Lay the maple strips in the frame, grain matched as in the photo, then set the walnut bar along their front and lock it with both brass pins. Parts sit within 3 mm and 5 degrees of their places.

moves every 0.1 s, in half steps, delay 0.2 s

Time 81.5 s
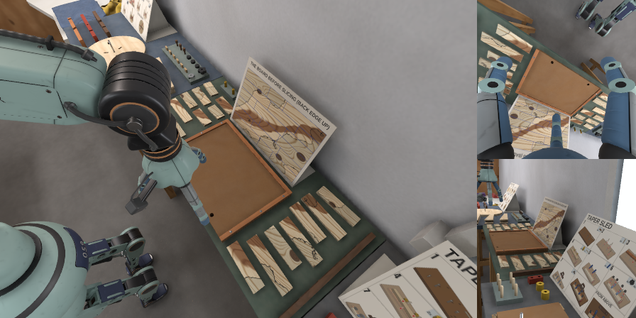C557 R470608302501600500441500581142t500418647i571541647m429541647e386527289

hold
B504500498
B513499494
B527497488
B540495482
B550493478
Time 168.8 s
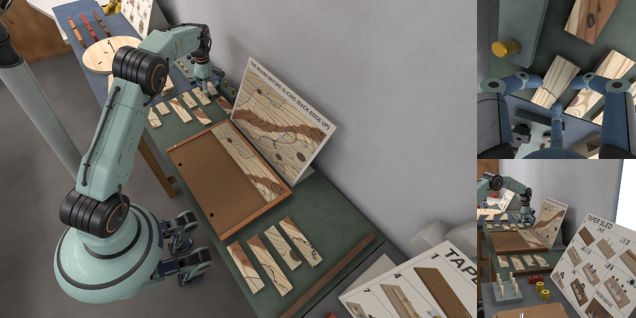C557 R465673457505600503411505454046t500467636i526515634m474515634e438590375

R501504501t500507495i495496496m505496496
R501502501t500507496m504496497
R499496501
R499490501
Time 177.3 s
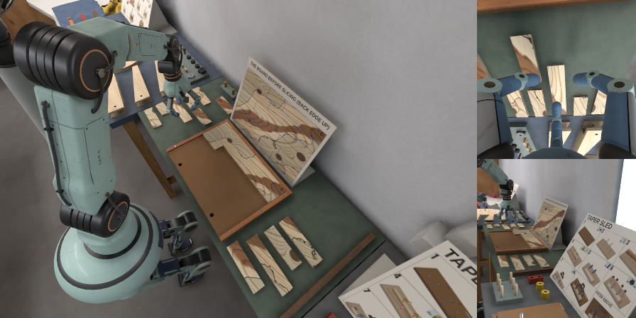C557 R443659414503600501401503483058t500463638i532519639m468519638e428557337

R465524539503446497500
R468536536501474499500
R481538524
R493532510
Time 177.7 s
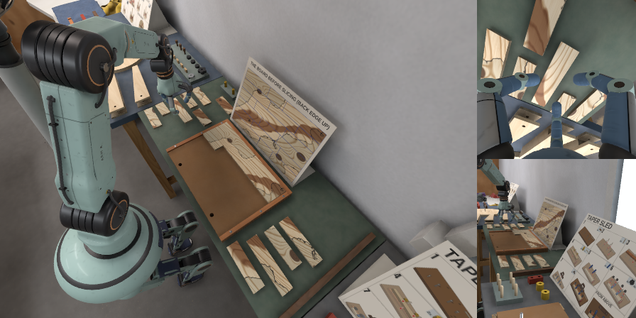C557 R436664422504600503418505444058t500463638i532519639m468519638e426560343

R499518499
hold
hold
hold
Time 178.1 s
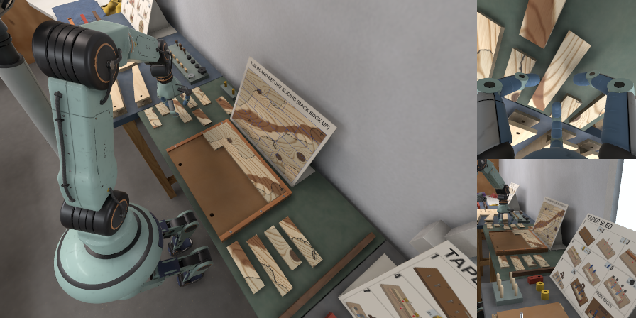C557 R435668423504600504418505443058t500463638i532519639m468519638e426561346

hold
R501506499
R501512499500498500500
R501516499
R500516500
R500514500
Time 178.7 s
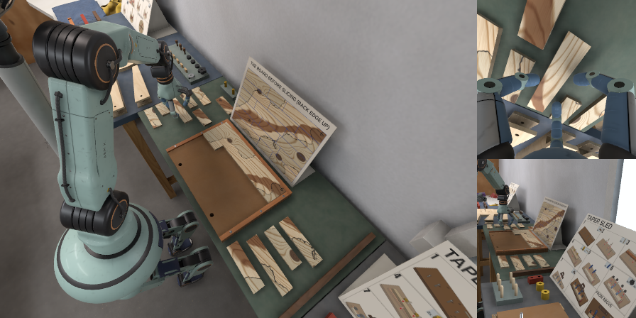C557 R435670423504600504418505442058t500463638i532519639m468519638e427562347

R500508500
R500504500
hold
hold
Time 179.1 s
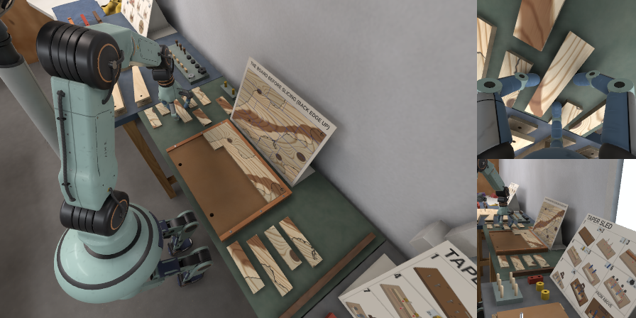C557 R435672423504600504418505443058t500463638i532518638m468519638e427562348

R501506501t500509495i490494494m510494494
R500508500t500506498i497498499m503498499
R500510500i494497499m505497499
R500508500501500499500t500502500i497498500m502498500
Rt500503499i497498499m503498499
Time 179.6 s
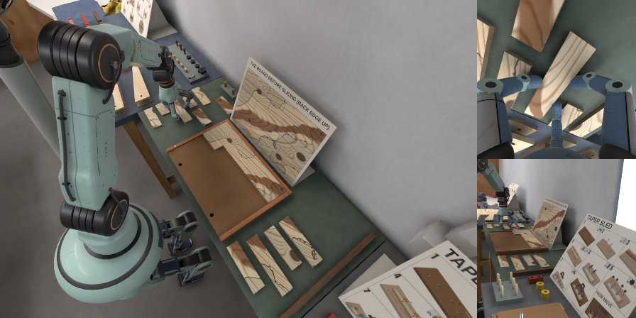C557 R435673423504600504418505443048t500467636i527516636m473516636e427562348

hold
Rt500504497i497498498m503498498
Ri497498498m503498498
R500504500t500507495i494496496m505496496
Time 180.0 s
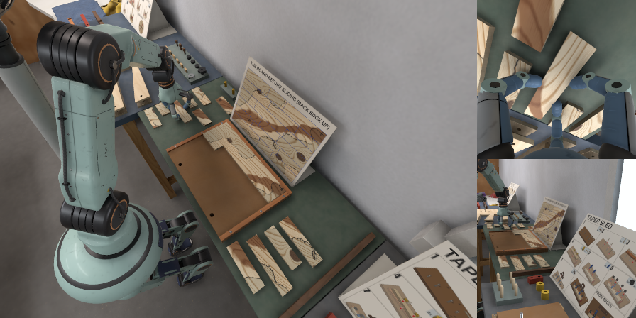C557 R435673423504600504418506443046t500467636i525515634m475516634e427562348

R500500500
R500496500
R500490500
R500482500i498495498
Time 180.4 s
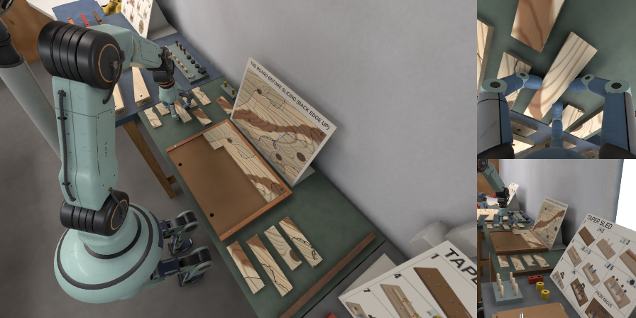C557 R435673423504600504418506443042t500468633i522516632m477516632e427562348

R500476500
R500474500
R500476500
R500484500
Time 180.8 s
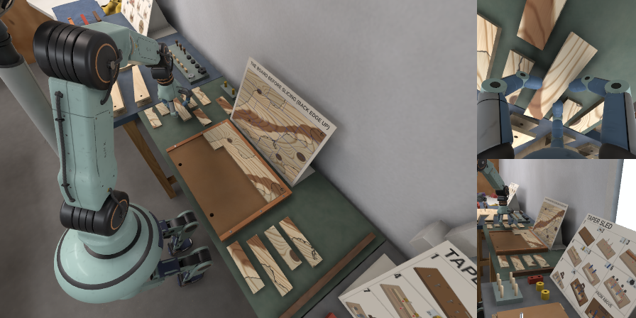C557 R435668423505600504418506443042t500468633i522516632m477516632e427561346

hold
hold
hold
R503488497
R509476489500502500500
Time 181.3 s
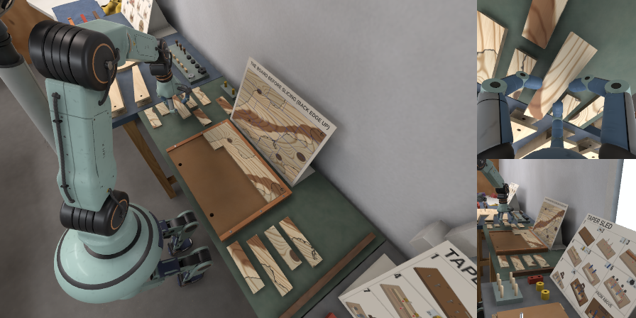C557 R435666423505600504418506443042t500468633i522516632m477516632e426561345

R525472462500510500500i499495498m501495498
R543474437500522500500
R548484429500550500500
R547494433499580501500
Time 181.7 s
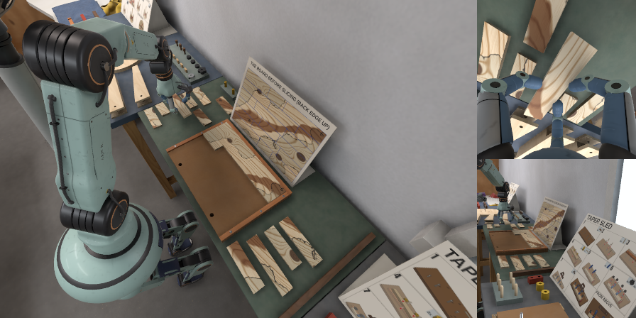C557 R439662417505600504415506447042t500468633i522516632m477515632e427557337

R544498442499594501500
R541498447499600499500
R539498449499600499500
R542498449500600500500
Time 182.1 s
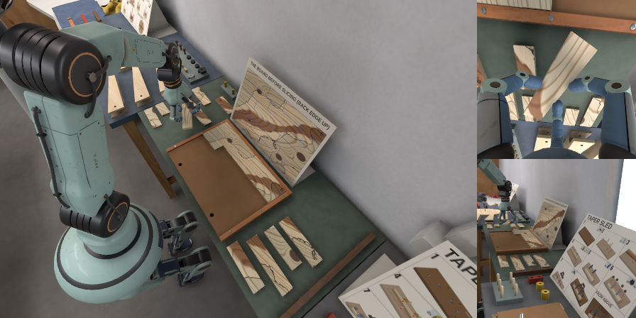C557 R449660403505600501400505503042t500468633i522515632m477515632e428555328

R544500450500600500500
R547500450500600500500
R545500449500598500500
R545500446499598499500
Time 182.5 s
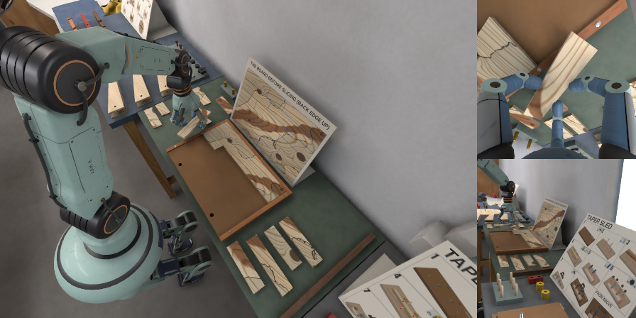C557 R458660392504600498430504571042t500468633i522515632m477515632e428553323

R547500445499600499500
R547500445500600500500
R548500443500598500500
R548500440499598499500i500494498m500495499
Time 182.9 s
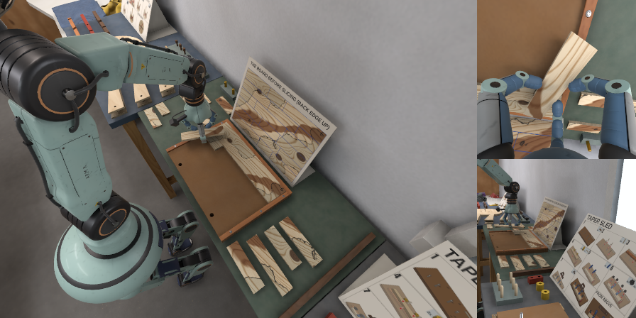C557 R469660380501600496497504600042t500468633i522515632m477515632e428553319

R551502435497598500500
R554504429497592500500
R556508425499568499500
R551514426499540499500
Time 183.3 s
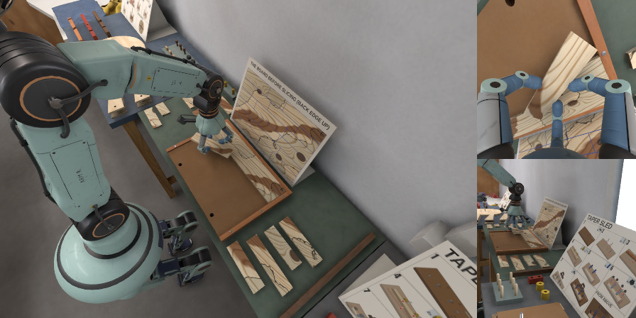C557 R480660367497600496565504576042t500468633i523515632m477515632e428552317

R537518446499518499500
R519520471
R507514490
hold
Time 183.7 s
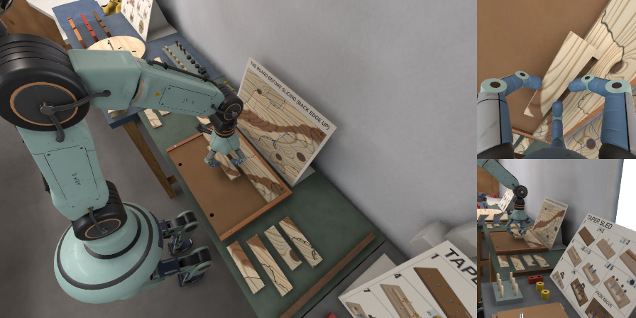C557 R489664353496600497583505555042t500468633i523515632m477515632e430553317

hold
hold
hold
R500508500499500499500
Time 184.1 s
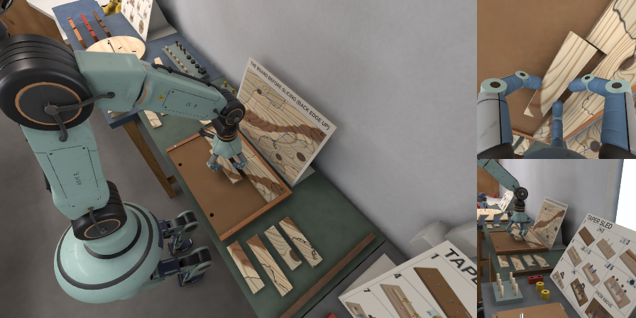C557 R489665353497600497583504556042t500468633i523515632m477515632e430553317

R500518500496502498500
R500518500
R500514503500500500500
R497508506
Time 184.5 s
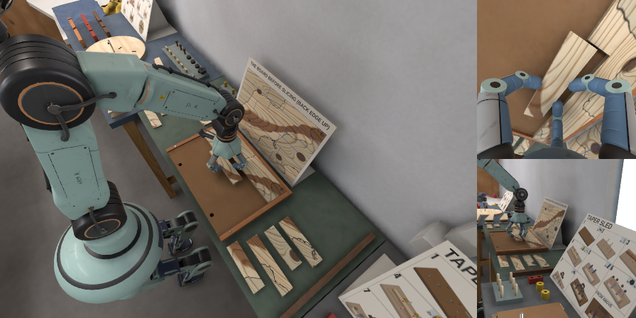C557 R489668353498600495583505555042t500468633i523515632m477515632e432554318

R496502507
R497500506
R499502501
Ri498497499m503497498
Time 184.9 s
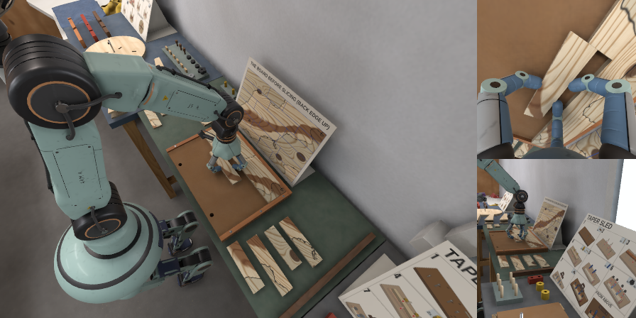C557 R489669354498600495583505555042t500468633i523515631m477515632e432554318

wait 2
R500498503t500503499i499498499m501498499
R500496503501500499500t500499500i500499500m499500500
R499492501503500494500t500497503i502501500m497501500
R499490499506500492500t500496506i505502502m495502502
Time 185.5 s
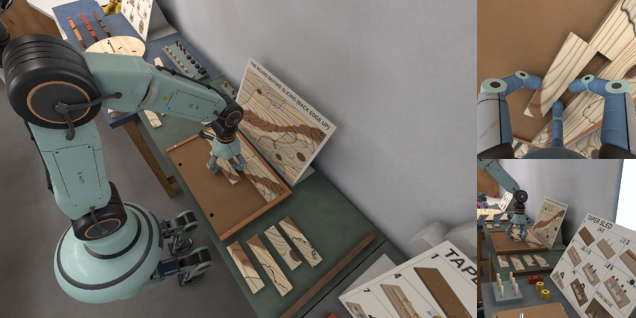C557 R489669354498600495583505555042t500468633i522516631m478515632e432554318

R499490499509500489500t500494507i509504507m492504506
R500488497514500486500t500498502m493503506
R501492499514500486500i506501505
R506494500512500489500t500500499m498500502
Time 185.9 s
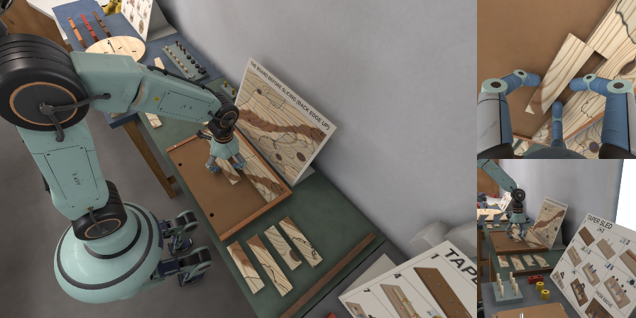C557 R489667354505600501583496555054t500462639i528518635m472518635e426552314

R513496507t500501500
R518500513
R524502516
R526500516
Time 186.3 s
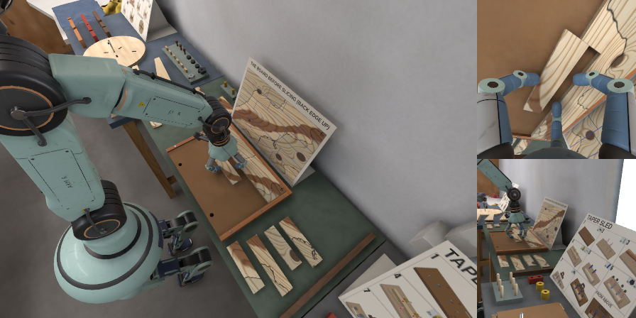C557 R491665355511599508583487555058t500463639i532518638m468519638e425551314

R515500510
hold
R496496498
R490488496
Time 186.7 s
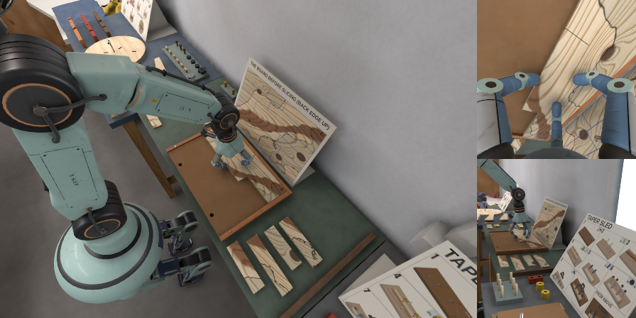C557 R495665357511599507583487555058t500463639i532518638m468519638e428552316

R484478501
R474472514499498501500
R451474536499488501500
R429482553499474501500
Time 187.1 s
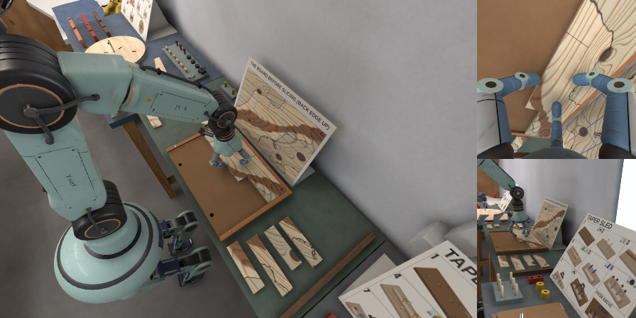C557 R492662357511599508583487555058t500463639i532518638m468519638e424551313

R421492559499448501500
R422498557498424504500
R427500553497410506500
R429498551496406504500
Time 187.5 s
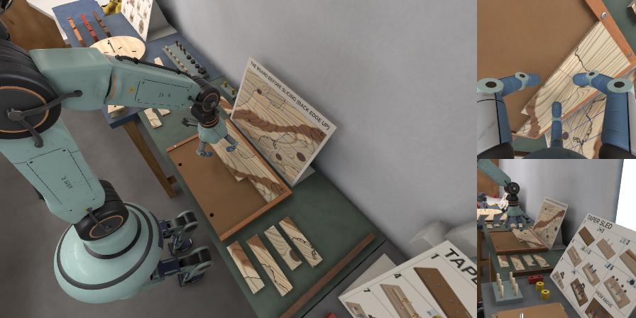C557 R477659369508599508564488576058t500463639i532518638m468519638e421550310

R431498546496406501500
R430500545496406501500
R431500544496406501500
R431500544494406500500
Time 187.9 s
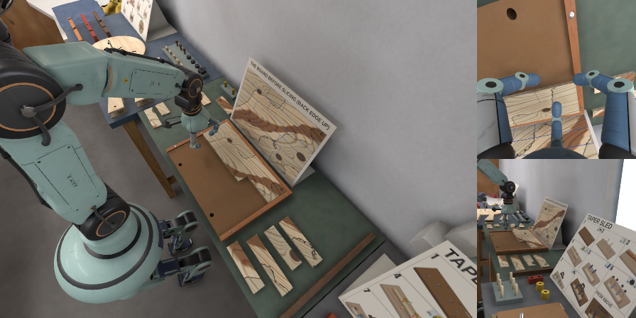C557 R462658379502600508501492600058t500463639i532518638m468519638e422550312

R432500542496406498500
R432500542496406498500
R433502539496406498500
R434502538497408497500
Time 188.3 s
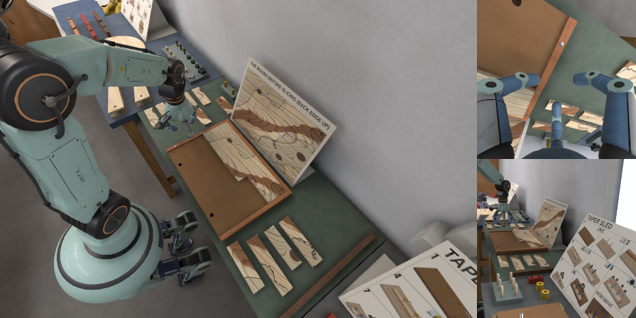C557 R445658389500600502429498570058t500463639i532518638m468519638e424551316

R437500538499406496500
R438500537499408496500
R435502537500408497500
R434502541500412497500
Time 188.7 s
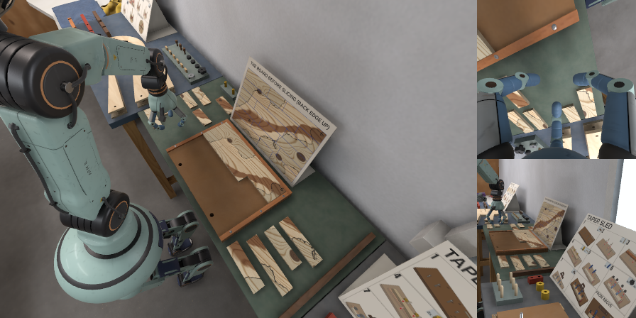C557 R432659396502600501401502516058t500463639i532518638m468519638e424552322

R425506549502422496500
R419512555503440497500
R431524546501468499500
R452536534501488501500
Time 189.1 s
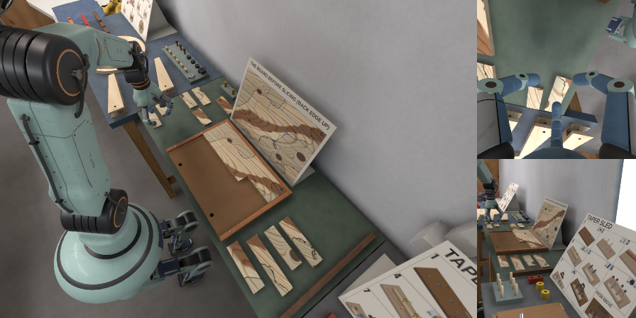C557 R415660408505600503412506452058t500463639i532518638m468519638e421554331

R476538518
R493530507501502501500
R500518500
hold
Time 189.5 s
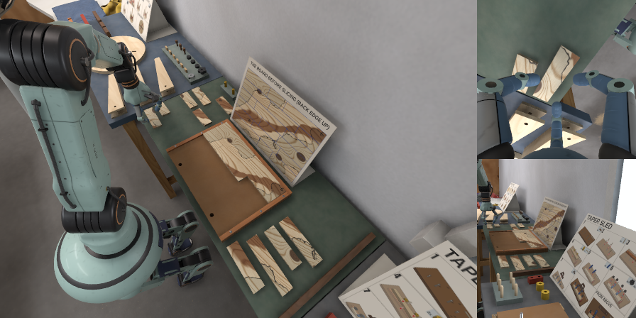C557 R408667412505600503415506448058t500463639i532518638m468519638e419557339

hold
hold
hold
R500506500
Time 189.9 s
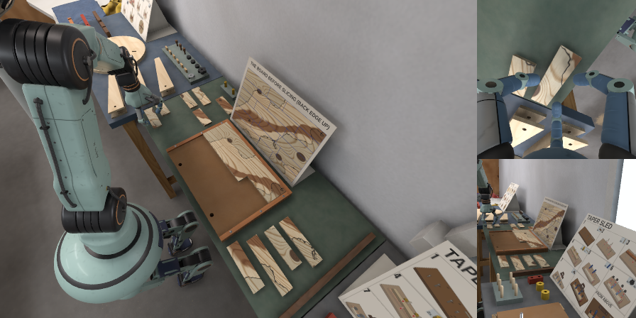C557 R408668412505600504415506448058t500463639i532518638m468519638e419557339

R500512500
R500516500
R500516500
R500514500
R500508500
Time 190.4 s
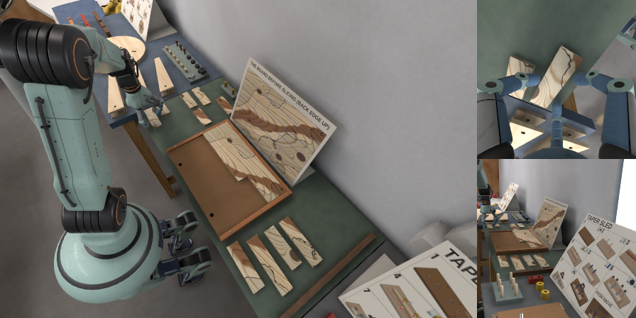C557 R408671412505600503415506448058t500463639i532518638m468519638e419557341

R500504500
hold
Rm499500501
Ri500501501
Rt500502498i495497495m505497495
R500506500t500509496i499500500m501499500
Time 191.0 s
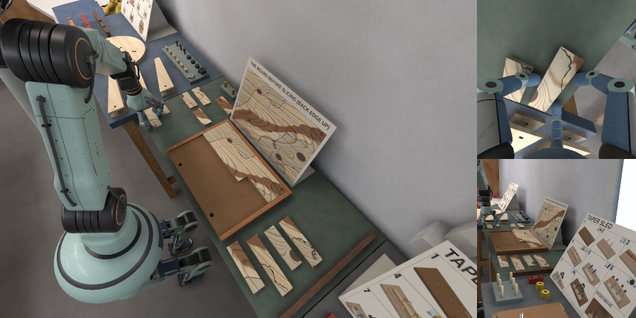C557 R408672412504600503415505448057t500464639i532518638m468519638e419558342

R500508500t500503499i496498499m504497499
R500508500t500504498i495497499m505497499
R500510500i494497498
R500510500
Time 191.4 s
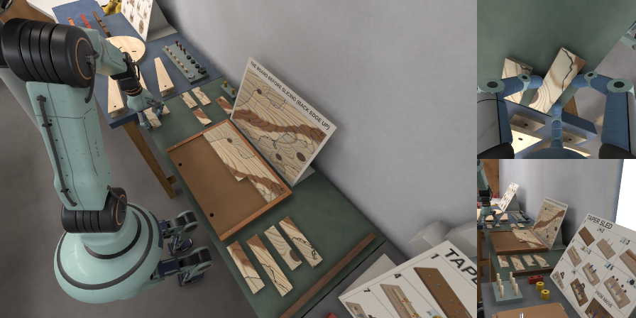C557 R408673412504600504415506448050t500467637i529516636m471517636e419558342

Rt500504498i497498499m503498499
Rt500505496i497497497m504497497
Rt500506495i498497497
R500504500t500507496i497496497m504496497
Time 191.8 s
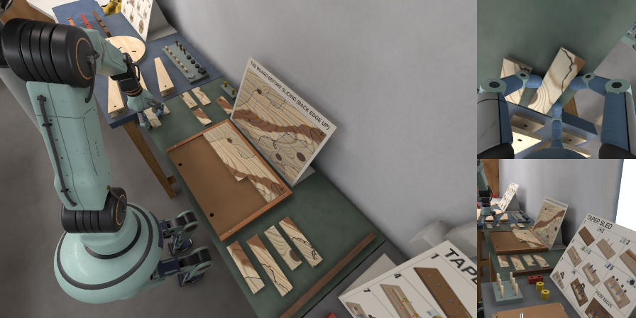C557 R408673412504600504415506448045t500467635i525515634m474516634e419558342

R500500500
R500494500
R500490500
R500482500
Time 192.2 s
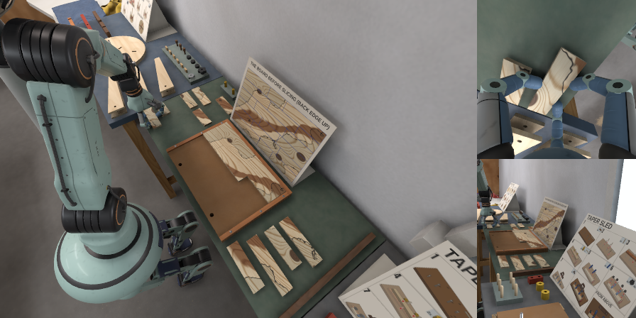C557 R408673412505600504415506448044t500468633i525516633m476516633e419558342

R500476500
R500474500i498495498m502495498
R500476500
R500486500
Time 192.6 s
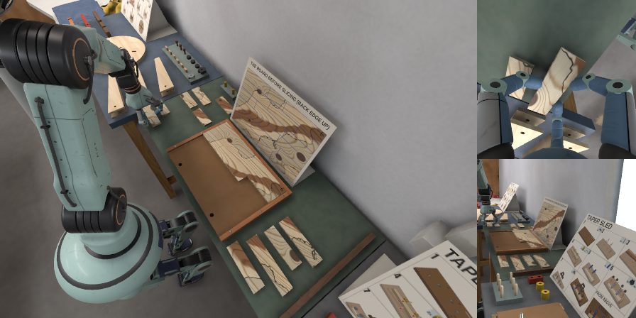C557 R408668412505600504415506448044t500468633i525516633m476516633e419557339

hold
hold
R504488496
R513474488
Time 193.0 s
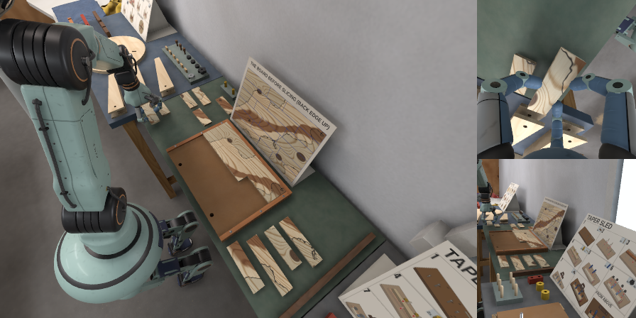C557 R408667412505600504415506448044t500468633i525515632m476516632e419556339

R536470466500502500500i499495498m501495498
R559476443500508500500
R577486430500530500500
R587494423500554500500
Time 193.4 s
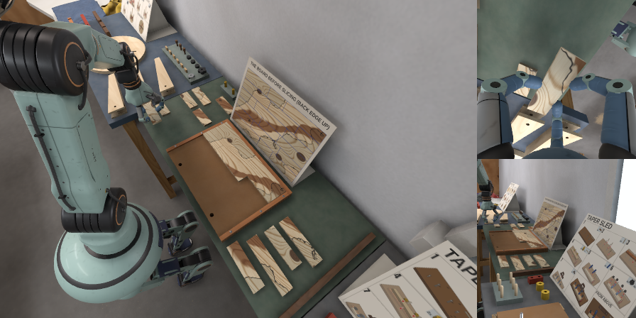C557 R415661405504600504413506450044t500468633i525515632m476515632e422553329

R584498426500574500500
R577498433500588500500
R575498437501594499500
R577498438501596499500
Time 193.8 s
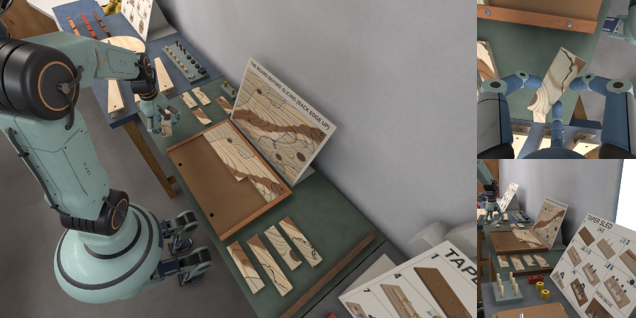C557 R433660390505600503400505499044t500468633i525515632m476515632e423551315

R577498438501596499500
R577500438500596497500
R578500437500596497500
R579500435500596497500
